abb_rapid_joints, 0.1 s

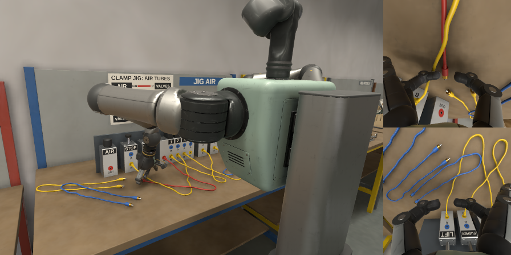R joints 127 58 -128 110 -76 12 47, 505 -358 179, 7 0 -100, -1 100 0, 24, tips 0 -22 129, 23 101 130, 0 20 131, -23 101 131. L joints 94 29 -116 95 -64 -15 106, 594 180 15, 26 9 -96, -64 76 -10, 24, tips 0 22 129, 23 -103 129, 0 -20 130, -23 -102 129. Torso joints 762. Base. Camera -330 537 527, 80 -55 -25, -55 -83 4
T_ROB_R: MoveAbsJ [126.7,58.2,-127.5,110.2,-75.6,12.0,47.2], vmax, fine, tool0;
T_ROB_R: g_MoveTo 23.6;
T_ROB_R: Set_thumb [0.0,-21.6,128.7];
T_ROB_R: Set_index [23.0,101.3,130.5];
T_ROB_R: Set_middle [0.0,19.7,130.7];
T_ROB_R: Set_ring [-23.0,100.9,130.7];
T_ROB_L: MoveAbsJ [93.8,28.7,-116.2,94.6,-63.9,-14.8,106.4], vmax, fine, tool0;
T_ROB_L: g_MoveTo 24.0;
T_ROB_L: Set_thumb [0.0,21.9,128.8];
T_ROB_L: Set_index [23.0,-102.6,129.1];
T_ROB_L: Set_middle [0.0,-19.7,130.4];
T_ROB_L: Set_ring [-23.0,-102.1,129.3];
Set_torso [761.7];
Set_base [0.0,0.0,0.0];

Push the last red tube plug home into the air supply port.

T_ROB_R: MoveAbsJ [126.5,58.2,-127.6,110.2,-75.4,11.9,47.3], vmax, fine, tool0;
T_ROB_R: g_MoveTo 23.7;
T_ROB_R: Set_thumb [0.0,-21.4,128.7];
T_ROB_R: Set_index [23.0,102.8,129.8];
T_ROB_R: Set_middle [0.0,19.6,130.6];
T_ROB_R: Set_ring [-23.0,103.1,129.3];
T_ROB_L: MoveAbsJ [93.1,27.5,-117.6,93.0,-61.9,-14.9,105.9], vmax, fine, tool0;
T_ROB_L: Set_thumb [0.0,21.4,128.6];
T_ROB_L: Set_index [23.0,-103.0,129.3];
T_ROB_L: Set_middle [0.0,-20.8,130.8];
T_ROB_L: Set_ring [-23.0,-102.1,129.4];
Set_torso [763.1];
Set_base [0.2,-0.1,0.0];
